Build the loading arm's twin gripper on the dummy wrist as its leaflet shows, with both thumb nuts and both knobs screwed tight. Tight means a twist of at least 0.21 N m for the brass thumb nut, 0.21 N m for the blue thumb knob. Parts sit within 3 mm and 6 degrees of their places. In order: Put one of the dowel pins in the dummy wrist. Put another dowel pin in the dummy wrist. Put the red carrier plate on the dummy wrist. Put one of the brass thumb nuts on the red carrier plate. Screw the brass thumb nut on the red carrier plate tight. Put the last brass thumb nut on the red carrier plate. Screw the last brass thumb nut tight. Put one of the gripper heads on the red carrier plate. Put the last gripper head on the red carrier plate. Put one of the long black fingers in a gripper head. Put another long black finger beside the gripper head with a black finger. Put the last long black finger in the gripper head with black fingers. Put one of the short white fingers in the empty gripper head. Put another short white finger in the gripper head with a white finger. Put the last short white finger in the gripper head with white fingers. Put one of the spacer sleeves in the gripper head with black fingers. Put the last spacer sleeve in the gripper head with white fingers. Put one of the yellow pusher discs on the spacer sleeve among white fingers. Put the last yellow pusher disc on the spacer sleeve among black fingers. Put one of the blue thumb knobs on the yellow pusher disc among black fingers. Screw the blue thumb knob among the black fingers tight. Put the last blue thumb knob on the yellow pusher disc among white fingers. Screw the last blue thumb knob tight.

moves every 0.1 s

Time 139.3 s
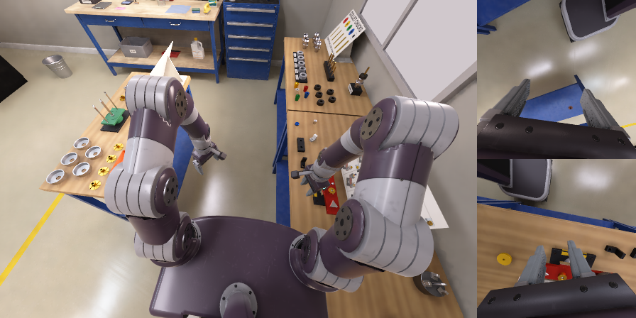C557 R569671325500600500473500596040e561550298 L462672353500600500438500422090e459555318 E506557

E421504
E390505
E367506
E351507
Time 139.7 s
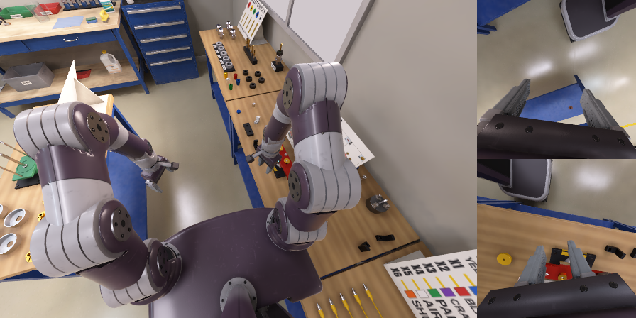C558 R520671347500600500432500574040e525550319 L412672323500600500480500402090e426554291 E479559

E346507
E351507
E365506
E389505
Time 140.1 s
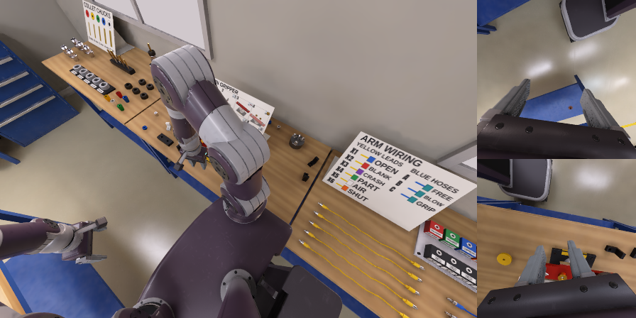C560 R449671338500600500402500520040e470549319 L377672255500600500542500409090e407554237 E443560

E421503
hold
hold
hold
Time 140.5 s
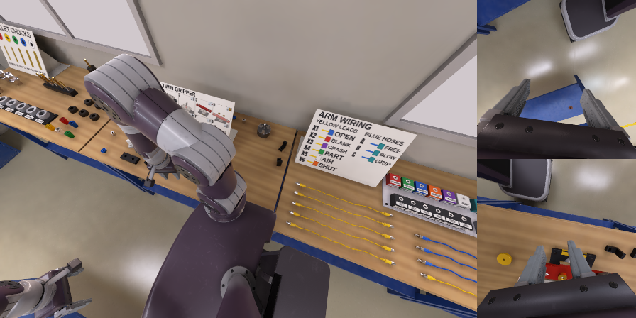C561 R429670326500600500400500499040e453549311 L375671230500600500560500420090e408554218 E431561

hold
hold
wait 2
R507497505500503500540
R515495512500507500540
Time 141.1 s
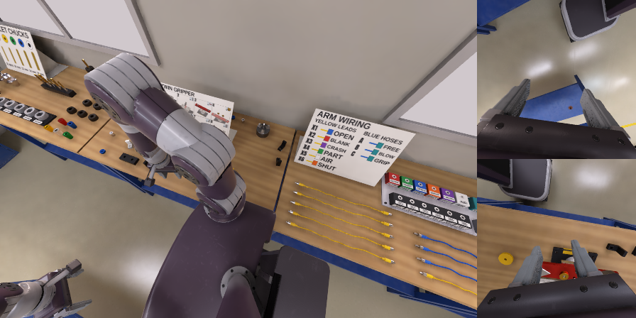C561 R431670327500600500400500502066e454549311 L376671229500600500560500420090e409554218 E431561

R528492523500513500540
R540489532500519500513
R549486539500523500500
R551486542501525499500
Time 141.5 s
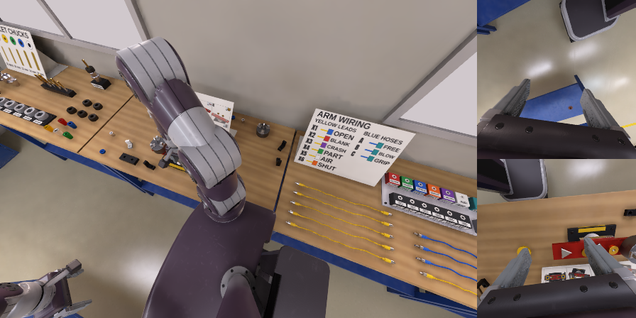C561 R447665341498600499405499530093e465545317 L375671229500600500560500420090e408554218 E431561

R553485544501526499500
R552485544501526499500
R552487543500525498500
R554489544500526498500
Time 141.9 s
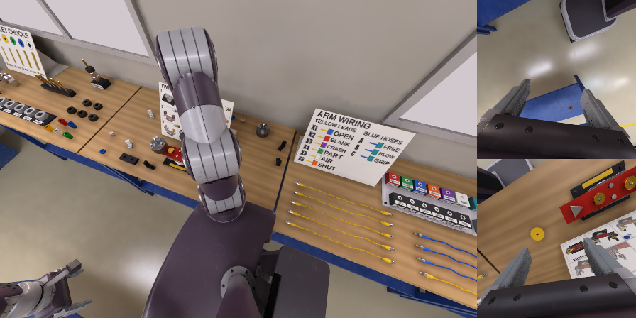C561 R469659360498600499423499564093e478544323 L375671229500600500560500420090e408554218 E431561

R555493545501526498500
R554497545501526498500
R554500545501526498500
R552503543501525498500
